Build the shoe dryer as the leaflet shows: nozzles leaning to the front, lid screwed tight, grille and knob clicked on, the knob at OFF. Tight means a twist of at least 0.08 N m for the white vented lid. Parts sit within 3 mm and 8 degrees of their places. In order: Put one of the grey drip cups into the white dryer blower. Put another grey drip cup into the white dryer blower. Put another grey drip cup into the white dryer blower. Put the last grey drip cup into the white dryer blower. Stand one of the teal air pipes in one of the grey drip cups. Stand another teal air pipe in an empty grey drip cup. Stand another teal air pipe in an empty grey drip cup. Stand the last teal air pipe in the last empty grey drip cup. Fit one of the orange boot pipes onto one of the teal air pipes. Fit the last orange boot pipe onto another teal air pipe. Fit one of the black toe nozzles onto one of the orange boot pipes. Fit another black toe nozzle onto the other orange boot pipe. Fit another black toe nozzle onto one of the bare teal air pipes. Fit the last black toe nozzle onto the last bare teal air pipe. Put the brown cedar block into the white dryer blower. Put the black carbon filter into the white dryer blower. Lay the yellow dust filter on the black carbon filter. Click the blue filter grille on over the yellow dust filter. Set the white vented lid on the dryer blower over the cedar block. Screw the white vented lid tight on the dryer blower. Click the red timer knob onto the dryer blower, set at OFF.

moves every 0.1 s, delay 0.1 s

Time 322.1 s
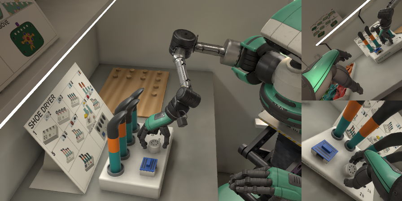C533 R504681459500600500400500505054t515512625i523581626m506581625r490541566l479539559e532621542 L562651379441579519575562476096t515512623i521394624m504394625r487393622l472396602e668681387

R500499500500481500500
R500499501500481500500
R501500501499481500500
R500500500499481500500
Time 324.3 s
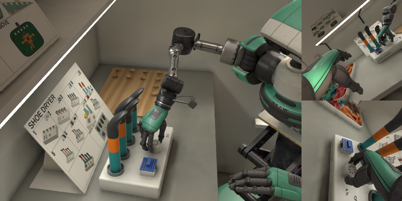C533 R504681459500600500433500425041t515519625i524574626m506575625r490541566l478539559e535625562 L562651379441579519575562476096t515512623i521394624m504394625r487393622l472396602e668680387

Rt501512498i499493499m500493499r500500497
Rr500500497l500500498
Rl500500498
Rm500495498r500500497l500500498
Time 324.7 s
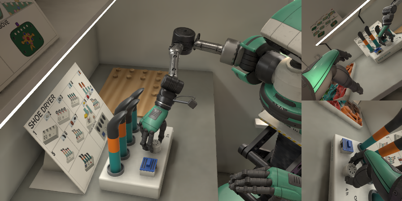C533 R504681459500600500433500425038t515520624i523573625m506573625r490541562l479539556e535625562 L562651379441579519575562476096t515512623i521394624m504394625r487393622l472396602e668680387

R500499500500501500500r500501497l500501498
R500500500500504500500
R500501500500508500500r500501497l500501498
R501501500500513500500
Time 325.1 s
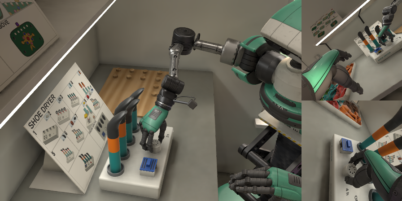C533 R504681459500600500431500428038t515520624i523573625m506573625r490541559l479540553e535625562 L562651379441579519575562476096t515512623i521394624m504394625r487393622l472396602e668680387

R500501500500516500500
R500502500500516500500r500501499l500501499
R500502500500516500500
R500501501501517500500
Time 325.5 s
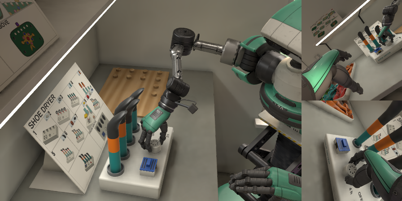C533 R504681459500600499417499445038t515520624i523573625m506573625r490542557l478541551e534625559 L562651379441579519575562476096t515512623i521394624m504394625r487393622l472396602e668680387

R500501500501517500500
R500502500500517500500
R500502501500517500500
R500501501500516500500
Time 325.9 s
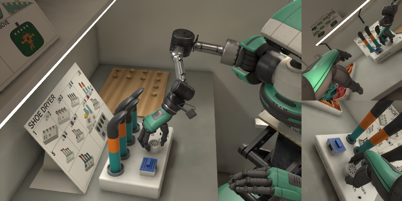C533 R504681459500600499406499467038t515520624i523573625m506573625r490542556l478542551e533624554 L562651379441579519575562476096t515512623i521394624m504394625r487393622l472396602e668680387

R500501500501516499500
R500502500501517499500
R500502500500517500500
R500501501500517500500
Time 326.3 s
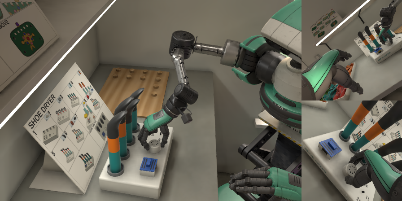C533 R504681459500600500400500491038t515520624i524573625m506573625r490542556l478542551e532624548 L562651379441579519575562476096t515512623i521394624m504394625r487393622l472396602e668680387

R500501501501516500500
R500501500501516500500
R500501500500517500500
R500501501500517500500
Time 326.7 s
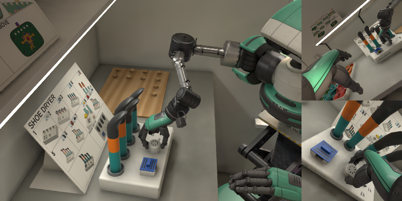C533 R504681459500600500401500515038t515520624i524573625m506573625r490542556l478542551e532624542 L562651379441579519575562476096t515512623i521394624m504394625r487393622l472396602e668680387

R500501501500516500500
R500502500501516500500
R500501500501517500500
R500501500500517500500
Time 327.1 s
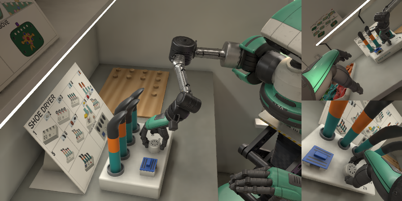C533 R504682459500600500408500538038t515520624i524573625m506573625r490542556l478542551e532625536 L562651379441579519575562476096t515512623i521394624m504394625r487393622l472396602e668680387

R500501501500517500500
R500501501500516500500
R500501501500516499500
R500501500500517499500
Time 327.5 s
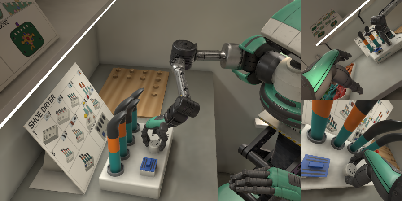C533 R504682459499600500420500559038t515520624i524573625m506573625r490542556l478542551e532627530 L562651379441579519575562476096t515512623i521394624m504394625r487393622l472396602e668680387

R500501500500517500500
R500501501501516500500t499512498m500496500r500501499
R500501501500514500500
R500501501500510500500
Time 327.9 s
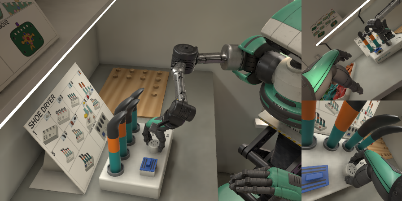C533 R504682459500600500436500577038t515520624i524573625m506573625r490543556l478542551e533629524 L562651379441579519575562476096t515512623i521394624m504394625r487393622l472396602e668680387

R500501501500506500500
hold
hold
Rt501510498i500495499m500496499
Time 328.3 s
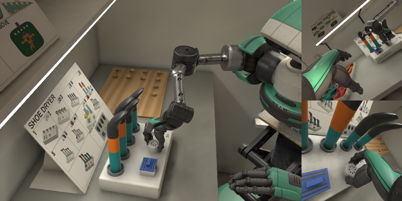C533 R504682459499600500442500582039t514519625i524573625m506573625r490543556l478542551e533629522 L562651379441579519575562476096t515512623i521394624m504394625r487393622l472396602e668680387

Rt500504500i500498500m500498500
Rt500499500i500501500m500501500
Rt500499500
Rt500499500i499502500m500502500
Rt500498500i500503500m500503500
Rt500496500i500505500m500505500r500500501
Rt500494500i500506500m500506500r500499502l500500503
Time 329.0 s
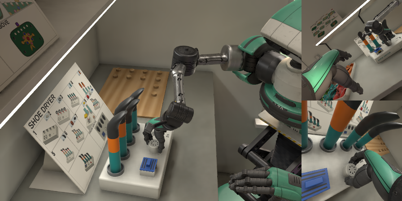C533 R504682459500600500442500582044t514517625i524576625m506576625r490543556l478542551e533630522 L562651379441579519575562476096t515512623i521394624m504394625r487393622l472396602e668680387

Rr500498506l500499504
Rt501498500r500499504l501497504
Ri500501500r500497504l501498505
R500500500500497500500r500498504l500500503e499495502
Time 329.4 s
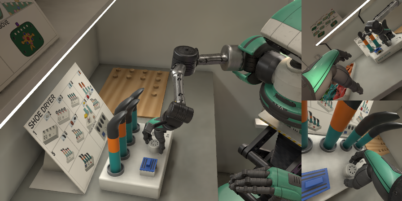C533 R504682459500600500442500582054t515512625i524581625m506581625r490541561l478540555e533630522 L562651379441579519575562476096t515512623i521394624m504394625r487393622l472396602e668680387

R500500500500493500500l500500503e499491504
R500499500500488500500e499488508
R500498499500483500500r500501501e500484511
R501500500500481500500r500501501e500484512
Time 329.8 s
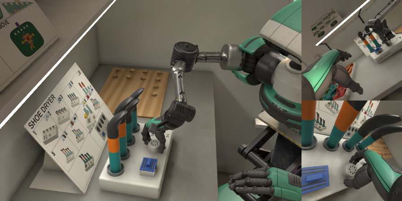C533 R504682459500600500432500573054t515512625i524581625m506581625r490539565l478539559e533626524 L562651379441579519575562476096t515512623i521394624m504394625r487393622l472396602e667681387

R501499500500481500500r500501501e500488514
R500499500500481500500l500500501e499493515
R500499501500481500500r500500501e498496516
R500500501500481500500e498498517
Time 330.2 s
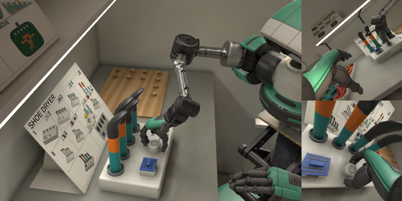C533 R504682459500600500414500552054t515512625i524581625m506581625r490540566l478539560e533621530 L562651379441579519575562476096t515512623i521394624m504394625r487393622l472396602e668680387

R500499500500481500500e499498517
R500498500500481500500
R501500501500482500500
R500500500500482500500
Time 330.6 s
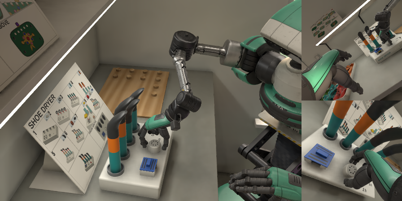C533 R504682459500600501403500526054t515512625i524581625m506581625r490540566l478539560e532620537 L562651379441579519575562476096t515512623i521394624m504394625r487393622l472396602e667681387

R500499499499481500500
R500499500499481500500
R501499501500481500500
R500499501500481500500
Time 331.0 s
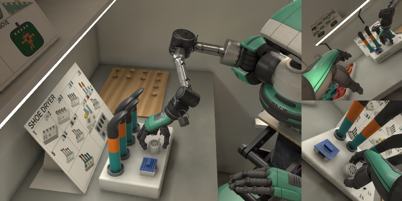C533 R504682459500600500400500499054t515512625i524581625m506581625r490540566l478539560e532621544 L562651379441579519575562476096t515512623i521394624m504394625r487393622l472396602e668681387

R500499500500481500500
R500500500500481500500
R500500500499481500500
R500499501499482499500
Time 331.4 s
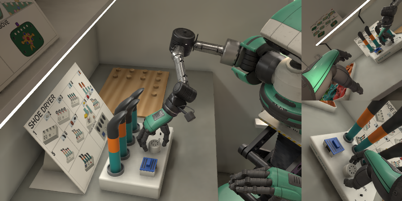C533 R504682459499600501404500471054t515512625i524581625m506581625r490540566l478539560e533622551 L562651379441579519575562476096t515512623i521394624m504394625r487393622l472396602e668681387

R500499501500482499500
R500500501500481500500
R500500500500481500500
R500499500499481500500
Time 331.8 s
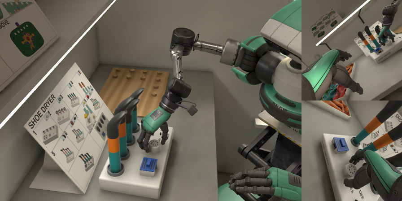C533 R504682459500600500416500446054t515512625i524581625m506581625r490540566l478539560e534624557 L562651379441579519575562476096t515512623i521394624m504394625r487393622l472396602e668681387

R500499500499482500500
R500499501500485500500
R500500500500490500500e501498504
R500500500500494500500
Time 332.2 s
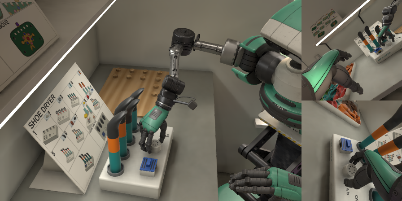C533 R504681459500600500431500427054t515512625i524581625m506581625r490540566l478539560e535626561 L562651379441579519575562476096t515512623i521394624m504394625r487393622l472396602e668681387

hold
hold
Rt500502500i500498500m500498500
Rt500507500i500493500m500493500
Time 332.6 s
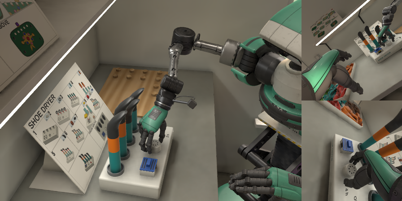C533 R504681459500600500434500425054t515512625i524581625m506581625r490540566l478539560e535625562 L562651379441579519575562476096t515512623i521394624m504394625r487393622l472396602e667681386

Rt500512500i500488500m500488500
Rt500508500i500493500m500493500
Rt500504499i500498499m500498499r500500499l501500499
Rt501508498i499498499m500498498r500500497l501500497
Rt501511498i499496499m500496498
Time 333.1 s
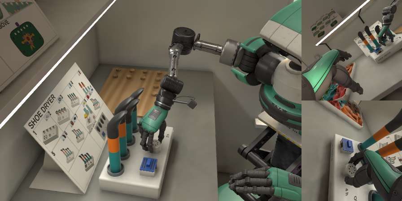C533 R504681459500600500434500425040t515519625i524574626m506573626r490540566l479539560e535625562 L562651379441579519575562476096t515512623i521394624m504394625r487393622l472396602e667681386

Rr500500497l501500497
Rt501511498i500494499m500495499r500500497l501500497
Rm500494499r500500497
Rr500500497l500500498
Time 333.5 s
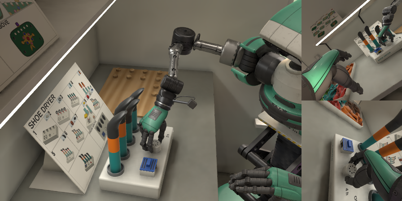C533 R504682459500600500434500425038t515520624i524573625m506573625r490540562l480539555e535625562 L562651379441579519575562476096t515512623i521394624m504394625r487393622l472396602e667681386

Rr500500497l500500498
R500500500500502500500
R500500500500505500500r500501498l500501498
R501501500500508500500
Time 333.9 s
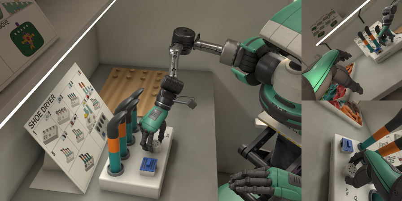C533 R504682459500600500432500426038t515520624i524573625m506573625r491540559l479539553e535625562 L562651379441579519575562476096t515512623i521394624m504394625r487393622l472396602e667681386

R500501500500510500500
R500502500500511500500r499501499l500501499
R500502500500512500500
R500501500500512500500
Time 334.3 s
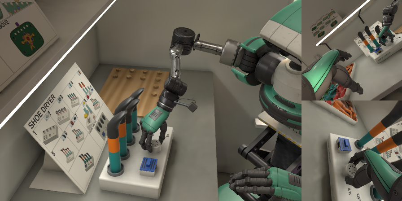C533 R504682459500600500422500437038t515520624i524573625m506573625r490541557l479541552e534625560 L562651379441579519575562476096t515512623i521394624m504394625r487393622l472396602e667681386

R500501500500512500500m500495499r500501499l500501499
R500502500500512500500
R500501500500512500500
R500501500501512500500
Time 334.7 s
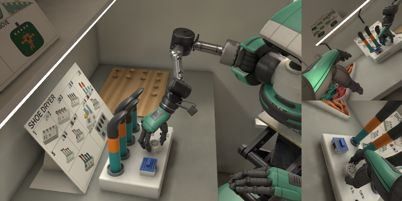C533 R504682459500600499412499452038t515520624i524573625m506573625r490542556l478542551e534625557 L562651379441579519575562476096t515512623i521394624m504394625r487393622l472396602e667681386

R500502500501512500500
R500501500500512500500
R500501500500512500500
R500501500500512499500
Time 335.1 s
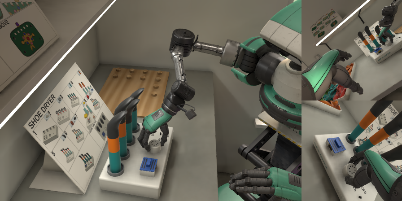C533 R504682459500600500405499468038t515520624i524573625m506573625r490542556l478542551e533624554 L562651379441579519575562476096t515512623i521394624m504394625r487393622l472396602e667681386

R500502500500511500500
R500501500500511500500
R500501500501512500500
R500501500501512500500
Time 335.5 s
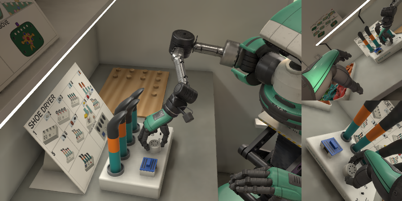C533 R504682459500600500401500484038t515520624i524573625m506573625r490542556l478542551e532624550 L562651379441579519575562476096t515512623i521394624m504394625r487393622l472396602e667681386

R500501500500512500500
R500501500500512500500
R500501500500512500500
R500502500500512500500t502512498r500501499
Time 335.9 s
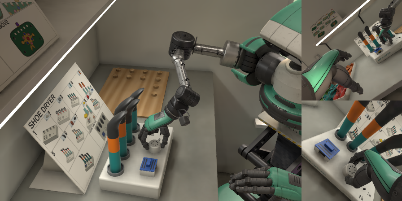C533 R504682459499600500400499502038t515520624i524573625m506573625r490542556l478542551e532624545 L562651379441579519575562476096t515512623i521394624m504394625r487393622l472396602e667681386

R500501500500512499500
R500501500501512499500
R500501500501511500500
R500501500500511500500
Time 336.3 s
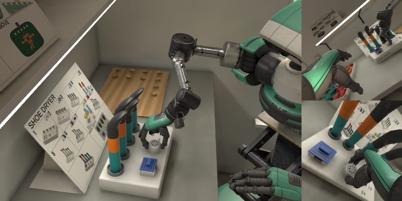C533 R504682459500600500402500519038t515520624i524573625m506573625r490543555l478542551e531624541 L562651379441579519575562476096t515512623i521394624m504394625r487393622l472396602e667681386

R500501500500512500500
R500501500500512500500
R500501500500512500500
R500501500500512500500
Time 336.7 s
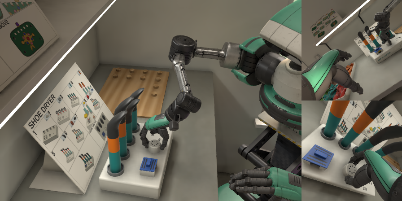C533 R504682459500600500406500535038t515520624i524573625m506573625r490543555l478542551e531625536 L562651379441579519575562476096t515512623i521394624m504394625r487393622l472396602e667681386

R499501500500512500500
R499501500500512500500
R500501500500512500500
R500501500500512500500
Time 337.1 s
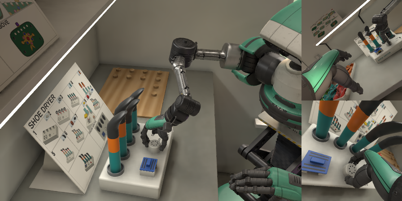C533 R504682459499600500414500551038t515520624i524573625m506572625r490543555l478542551e531626532 L562651379441579519575562476096t515512623i521394624m504394625r487393622l472396602e667681386

R499502500500512499500
R499501500500511499500
R500501500500511500500
R500501500500512500500
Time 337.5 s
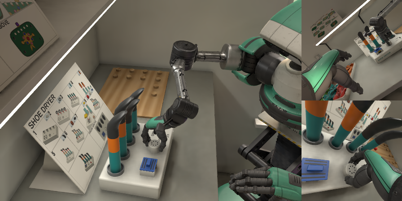C533 R504682459500600500424500565038t515520624i524573625m506572625r490543555l478542551e532627528 L562651379441579519575562476096t515512623i521394624m504394625r487393622l472396602e667681386

R500501500500512500500
R499501500500512500500
R499501500500511500500
R499501501500508500500
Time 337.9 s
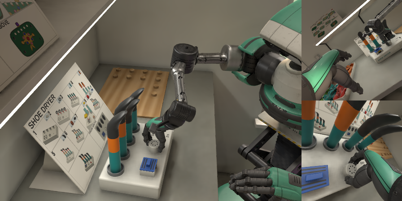C533 R504682459500600500436500577038t515520624i524573625m506572625r490543555l478542551e532628524 L562651379441579519575562476096t515512623i521394624m504394625r487393622l472396602e667681386

R500501500500506500500
hold
hold
Rt502510499i499495500m500496499
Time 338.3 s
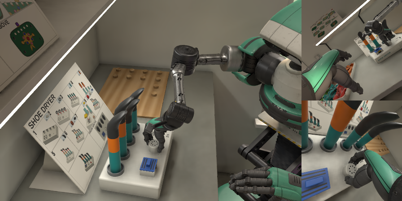C533 R504682459500600500442500582038t515520624i524573625m506572625r490543555l478542551e533629522 L562651379441579519575562476096t515512623i521394624m504394625r487393622l472396602e667681386

Rt501504500i499498500m500498500
Rt500499500i500501500m500501500
hold
Rt500498500i500502500m500502500
Rt500498500i500502500m500503500
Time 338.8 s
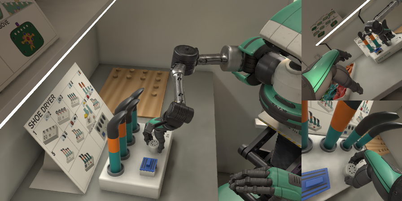C533 R504682459500600500442500582041t515518624i524574625m506574625r490543555l478542551e533629522 L562651379441579519575562476096t515512623i521394624m504394625r487393622l472396602e667681386

Rt500496500i500505500m500505500r500500501
Rt500495500i500505500m500506500r500499502l500499501
Ri500504500m500505500r500498506l501498505
Ri500503500r500499504l500498504
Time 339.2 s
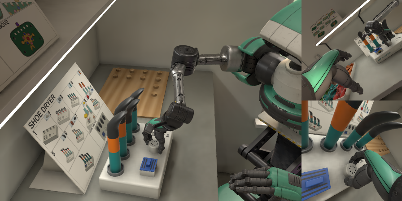C533 R504682459500600500442500581049t515515624i524579625m506579625r490542556l478542551e533629522 L562651379441579519575562476096t515512623i521394624m504394625r487393622l472396602e667681386

Rr500499507l501498506
Rl500499504
Rr500499504l500500504
R500500501500497500500r500500502l500500502e500496502
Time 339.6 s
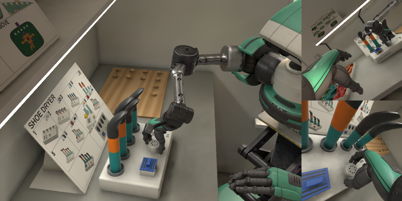C533 R504682459500600500442500581054t515512624i524581625m506581625r490540564l479539557e533629522 L562651379441579519575562476096t515512623i521394624m504394625r487393622l472396602e667681386

R500500501500493500500e500492504
R500499500500488500500e500488508
R500499500500484500500e500485510
R500499500500481500500e500484513
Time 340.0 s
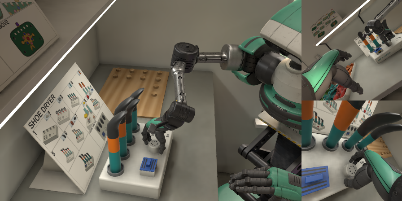C533 R504682459500600500434500575054t515512624i524581625m506581625r490540566l479539559e533626524 L562651379441579519575562476096t515512623i521394624m504394625r487393622l472396602e667681387

R500499500500481500500e500487514
R501499500500481500500e499493515
R501500501500481500500e498496516
R500500501500481500500
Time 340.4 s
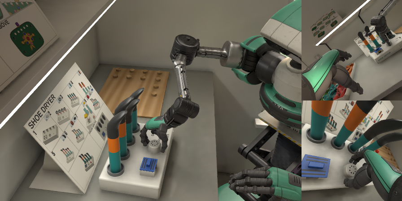C533 R504682459500600500416500555054t515512624i524581625m506581625r490540566l479539559e533621529 L562651379441579519575562476096t515512623i521394624m504394625r487393622l472396602e668681387

R500499500500481500500
R500497500500481500500
R500499501500481500500
R500500500500482500500
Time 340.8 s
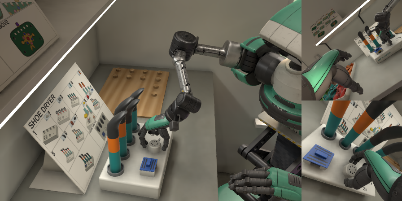C533 R504682459500600500404500529054t515512624i524581625m506581625r490540566l479539559e532620537 L562651379441579519575562476096t515512623i521394624m504394625r487393622l472396602e667681386

R500500499500482500500
R500500499499481500500
R500500500499481500500
R500500501500481500500
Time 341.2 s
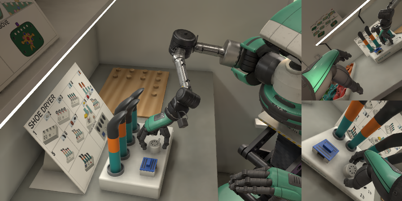C533 R504682459499600500400499502054t515512624i524581625m506581625r490540566l479539559e532621544 L562651379441579519575562476096t515512623i521394624m504394625r487393622l472396602e667681386

R500499501500481500500
R500499500500481499500
R501499500500481499500
R500500500499481500500
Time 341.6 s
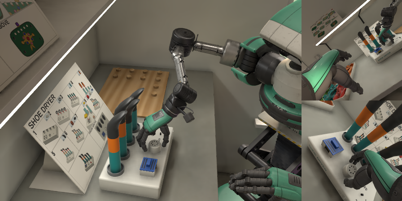C533 R504682459500600501403500474054t515512624i524581625m506581625r490540566l479539559e533622551 L562651379441579519575562476096t515512623i521394624m504394625r487393622l472396602e667681386

R500499500499482500500
R500499500500482500500
R500499500500481500500e503500512
R500500501499481500500e503500511
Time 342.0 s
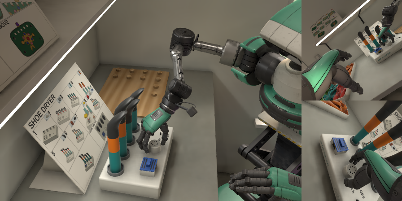C533 R504682459500600500414500449054t515512624i524581625m506581625r490540566l479539559e534624557 L562651379441579519575562476096t515512623i521394624m504394625r487393622l472396602e667681386

R500499501499482500500
R500500501500485500500
R500498500500489500500
hold
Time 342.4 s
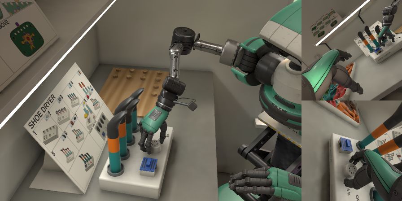C533 R504682459500600500430500429054t515512624i524581625m506581625r490540566l479539559e535625561 L562651379441579519575562476096t515512623i521394624m504394625r487393622l472396602e667681386

hold
R500500500
Rt500505500i500495500m500496500
R500500500500499500500t500510500i500490500m500490500
Rt500512500i500488500m500488500
